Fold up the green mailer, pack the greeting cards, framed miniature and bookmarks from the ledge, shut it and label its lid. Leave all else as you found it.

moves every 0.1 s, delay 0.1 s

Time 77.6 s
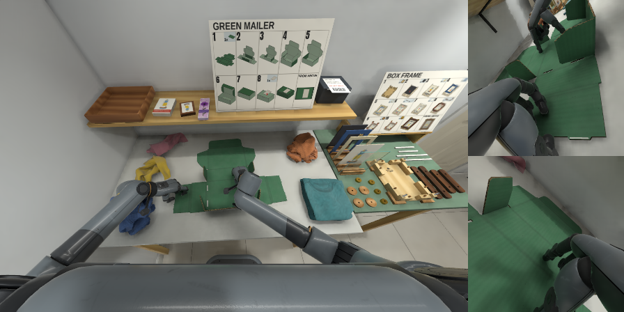C553 R504674343500600502478498598061t511493623i528597626m506544569r487541561e574618256 L433678326512599503420512441020t516479608i526431609m506456575r487460567e393602232 E500553

Rt506502501i500500499m500500502 L504500502502500482500
Rt506506502i500497500m500500499r500500499 L503500502502500481500t502496500
Rt506510503i500493501m500500497r500500497 L503499501501500481500t502496499
Rt506508503i500496501 L504498501502500483500t503495499
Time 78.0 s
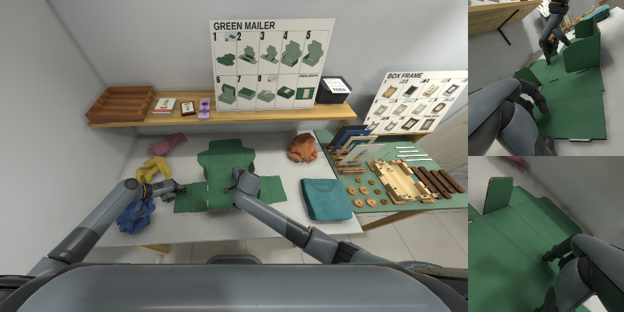C553 R504674343500600502479498598060t511493623i528595627m506544570r487541563e574618256 L433676326535593505425532442020t516480609i526431609m506456575r487460567e395604232 E500553

Rt506506502i500499500m500500497r500500497 L504497502502500484500
Rt506508502i500498500m500500497 L505497502502500485500t504494498
Rt506510503i500495501m500500497r500501498 L506497502501500489500t504493498
Rt506508502i500497500r500501498 L508496502
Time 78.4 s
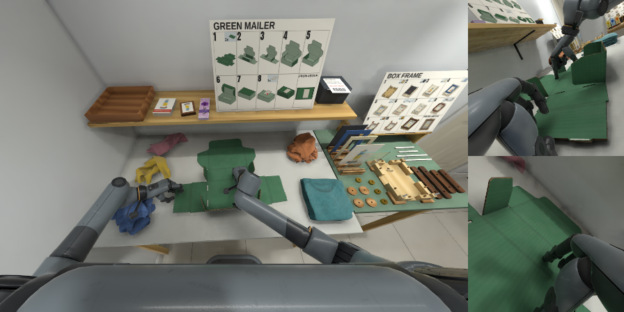C553 R504674343500600502479497598060t511493623i528594627m506544566r487541559e574618256 L433673326552585507433547443020t516480608i526431609m506456575r487460567e398607233 E500553

Rt506506502i500499500m500501498 L510494502t504493498
Rt506505502i500501500m500501500 L510493501
Rt506504502i500502500m500500501r500500501 L510493502t503493499
Rt506503501i500503499m500500503r500500502 L511493502500500499500t503493499
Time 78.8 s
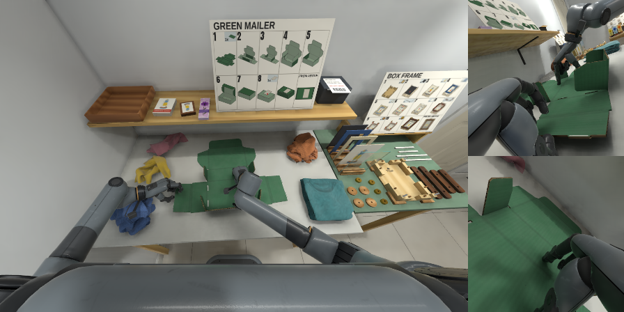C553 R504674343500600503479497598060t511493623i528595627m506545564r487542557e574618256 L434671326554584507434548443018t517478606i526431609m506456575r487460567e398606232 E500553

Rt506504502i500501500m500499503r500500503 L512492502500500501500
Rt506508502i500496500m500500502 L513492503500499503500t503494500
Rt506510503i500494501m500500499r500500499 L514492503499499505500
Rm500500497r500501497 L516492503499500505500t501496502
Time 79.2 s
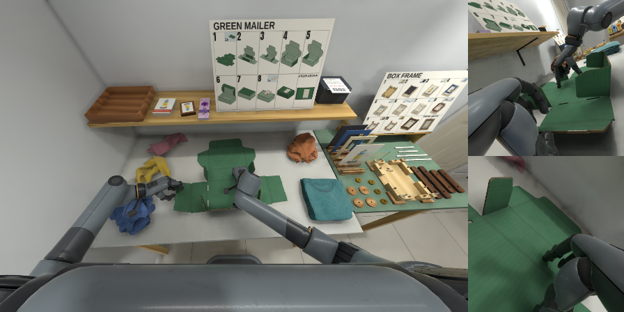C553 R504674343500600503479497598059t511494623i528596626m506544568r487542560e574619256 L436666326551586507432545442015t519475604i526431609m506456575r487460567e395604230 E500553

Rt506508503i500494501m500500497 L519492504500500506500t501498503
Rt506507503i500495501m500501498 L520493504500500506500t500499504
Rr500500499 L521494504t499501505
R499510499t505506502i500496501 L520497504t498503505
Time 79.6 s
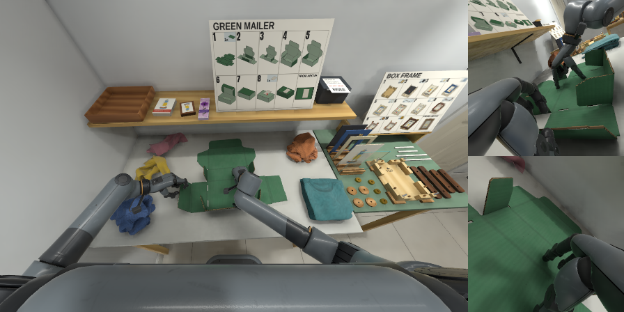C553 R504674343499600503479497598059t511495623i528596627m506545564r486543557e574619256 L442662327543590507428539442012t521472605i526431609m506456575r487460567e393602230 E500553

Rm500500499 L519501504t497504505
Rt505507502 L515505503t496508505i500498500
Rt506509502i500494500 L501501501t495513506i500495500
R499510499i500493501 L486494500t495511504i500499500
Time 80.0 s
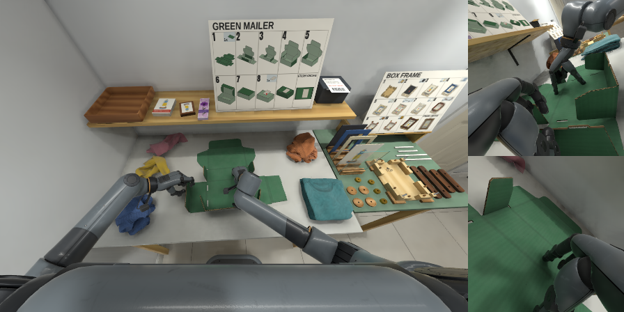C553 R503674343499600502479498598059t511494623i528595627m506545563r486543557e573619256 L448661327543590506428538442016t518475609i526429609m506456575r487460567e393602230 E500553

Rt506509502i500495500 L475485501500500500500t498511500i500495500
Rt505506502i500498500 L471487502t499504500i500499500
Rt505504502i500499500m500500501 L473501504t501505499i501494501
Rt505503501i500501500m500500503r500499502 L480516504t502506506i501490509
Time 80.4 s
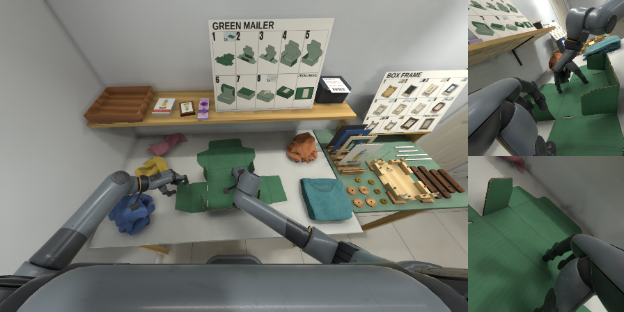C553 R503673343499600502479498598060t511494623i528595626m506545563r486543557e573619256 L438656327543590507428538442030t515487611i527425609m506456575r487460567e391600229 E500553

Rt505501501i500502500m500499504r500499503 L488523503t501509511i501485515
Rm500499504r500499504 L495523502t501507511
Rt505501501i500503500m500499504r500499504 L499514502
Rm500500504
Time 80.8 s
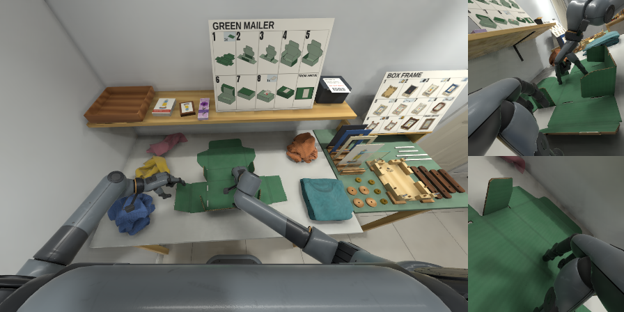C553 R503673343499600502479498598060t512493623i528596626m506544568r487541560e573618255 L434665328543590507428539442047t517496622i528409624m506456575r487460567e393602231 E500553

Rt505500501r500500502 Lt500500501
Rt505504502i500499500 Lt500501500
Rt505508502i500495500m500500498r500500499 L501502501t500502500
Rt505510503i500494501m500500497r500500497 L510506502
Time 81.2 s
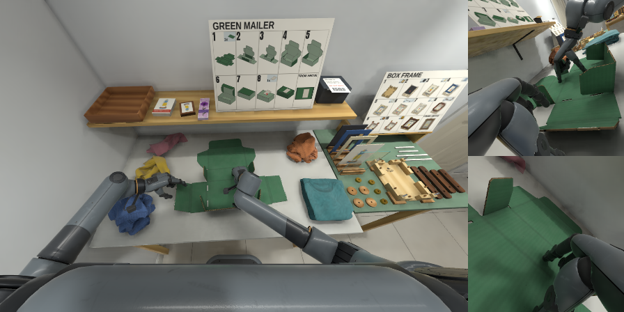C553 R503674343499600502478497598060t512493623i528595627m506544571r487541563e573618256 L434665328543590507428538442047t517497623i528410625m506456575r487460567e393602231 E500553

Rm500500497 L520510504t500503500i500498500e504504504
R501510498t505507502i500499500m500500497r500500497 L527509506
Rt505508502i500498500m500500497r500501497 L529505506
Rt505510502i500496500m500500497 L525500506499498500500t500504500i500496500
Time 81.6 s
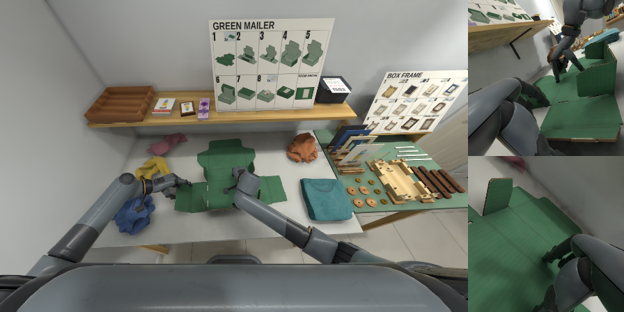C553 R503674343499600503479497598059t512493623i528593627m506544567r487541559e574618255 L443668329543590506428538442051t517499623i528408625m506456575r487460567e396605233 E500553

Rt505509502i500497500 L519496506t500501500i500499500
Rt505506502i500500499m500501498r500501499 L513489505499498500500t500506500i500495500
Rt505504502i501502500m500501500 L511484505499497500500t500502500i500499500
Rt505503501i501503499m500500502r500500502 L511481505499497500500t501507500i501494500
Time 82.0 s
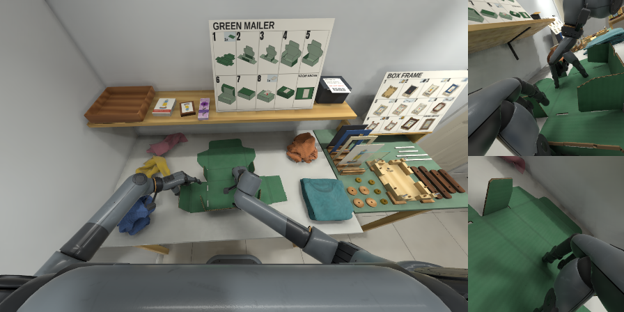C553 R503673343499600502479498598059t512493623i528593627m506545564r486542557e574618255 L450665331543590506430537439059t516505623i528404625m506456575r487460567e395605233 E500553

R500510497t505502501i501504499m500499503r500499503 L513480506499497499500t501502500i500499500
Rm500499504r500499504 L516480506499497499500t501506499i501494500
Rt505501501i501504499m500500504r500499503 L518480507498496500500t501500499i500498500
Rt505500501i501504499m500500504r500499503 L520482506498496500500t502501499i501496499
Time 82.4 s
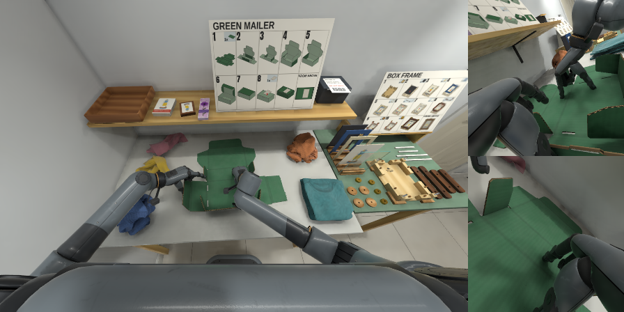C553 R503674343499600502478498598059t512493623i528594627m506544568r487542560e574618255 L456656333543590507433537436072t516515621i529398625m506456575r487460567e395604233 E500553

Ri501505499r500499503 L522485505498497500500
Rt504502501i500503499m500500502 L522489505498497499500t502496502
Rt504506502i500498500m500500499r500501500 L521492505499496499500
Rt504509502i500494501m500500497r500500497 L521496505499496500500t502495503
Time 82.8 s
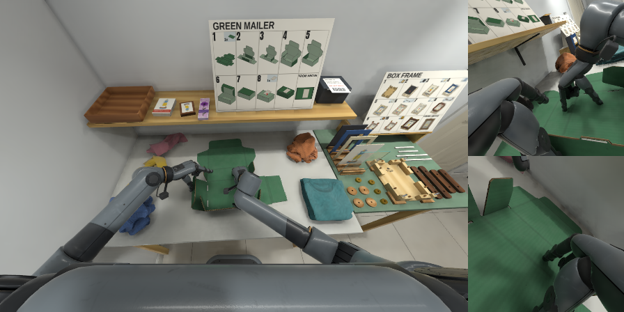C553 R503674342499600502478498598060t512494623i528596626m506544571r487540564e574618255 L465650335543590506436535432071t517516620i528400625m506456575r487460567e397606235 E500553

Rt504507502i500496501r500500497 L520498504499497500500t502495503
Rt504506502i500497501m500500497r500500497 L513500503t502494502
R500510499t504504501i500499500m500500497r500501498 Lt501495502
Rt504502501i500501500m500500499 L500502502
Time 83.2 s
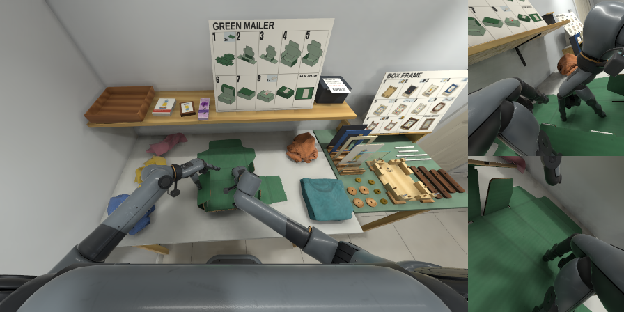C553 R503674342499600502479498598059t512494624i528595627m506544567r487541560e573618256 L472649336542590507438534429068t519512622i528400625m506456575r487460567e399608236 E500553

Rt504506502i500498500 Lt499497501
Rt504505502i500499500 Lt499497501
Rt504503501i500500499 L500500501501499500500t498496501
Rt504506502i500497501 L496495499506498504500
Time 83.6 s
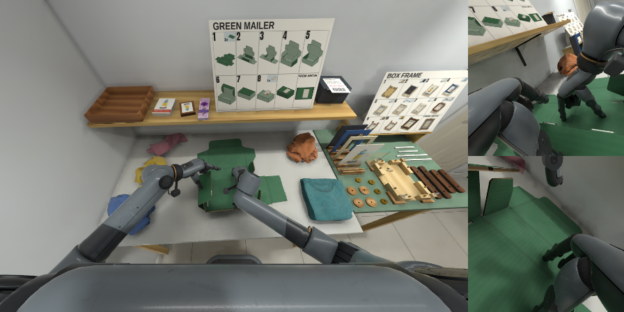C553 R503674343499600502479497598059t512494623i528596626m506544567r487542559e573619256 L472648336542590507438534429067t519512622i528400625m506456575r487460567e400608236 E500553

Rt504505502m500501499r500500499 L492489497511497508500t498495501i500497499
Rt504504501i500499500 L491483496512496510500
R501506498t504507502i500497500m500500501r500500501 L490480497510494511500
R503488499500498500500t504514503i499490501m500500501r500500501 L490479501503491510500t500499500
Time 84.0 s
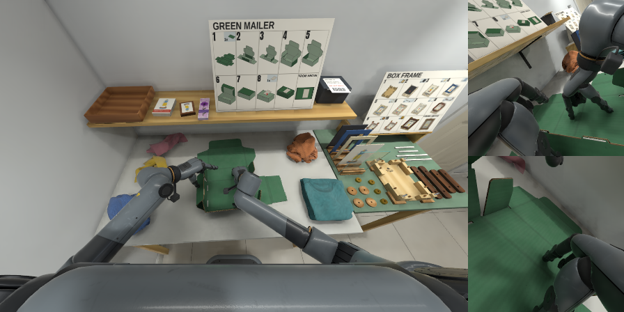C553 R503673342499600502479498598059t512494623i528594627m506545566r487542558e574619255 L468643335531593522438537431063t516508623i528400625m506456575r487460567e401608227 E500553

R507466500500495500500t504522503i499482500m500499500 L491481503496488509500i500498499
R516453502501490500500t503532500i498474497m500500499r500500499e530488507 L498490504493486508500t501500500
R524455501501485500500t502526499i499478496m500500497r500501497e540481508 L506500504491486506500t501501500
R528467501501482501500t500482497i502523498m500500508r500499507 L511506504490486505500t500502500i500497499
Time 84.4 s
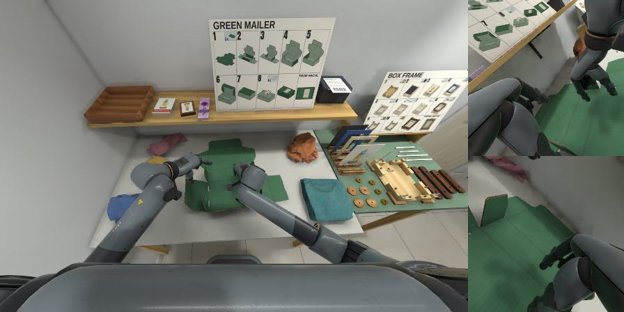C553 R509659342499600503468497595018t517522626i525569626m506544566r487542559e585614257 L465637335515597521447526419062t516507623i528401626m506456575r487460567e411614228 E500553

R528478501501480502500t499477497i502526499 L512508504490486505500t500501500i500497499
R530490500500480502500t500483493i502515493m500500508 L512511503490486506500
R531498498500480502500t500502487i500497490r500500503 L513513503491486505500i500498499
R531503497500480503500t500504492i500495492 L516521503493485504500
